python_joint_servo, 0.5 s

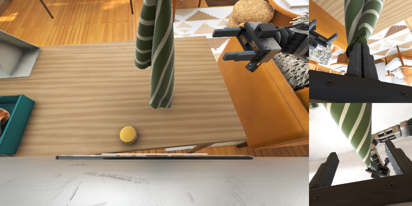R joints 52 64 -69 88 -10 75 -105, 410 -185 269, -11 99 3, -99 -11 0, 79. L joints 103 25 -63 111 93 -97 -139, 386 10 441, 35 -31 -88, 73 68 5, 2. Torso joints 449. Base. Head 0 63. Camera 103 0 521, 45 0 -89, 0 -100 0
right.servo_j([0.916, 1.123, -1.212, 1.541, -0.167, 1.301, -1.835])
right.gripper.move(0.079)
left.servo_j([1.806, 0.439, -1.093, 1.942, 1.632, -1.691, -2.427])
left.gripper.move(0.002)
torso.move(0.449)
base.move(0.000, 0.000, 0.000)
head.move(0.000, 1.100)

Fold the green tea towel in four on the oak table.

left.servo_j([1.806, 0.440, -1.093, 1.942, 1.632, -1.690, -2.429])
left.gripper.move(0.000)
head.move(0.002, 1.099)
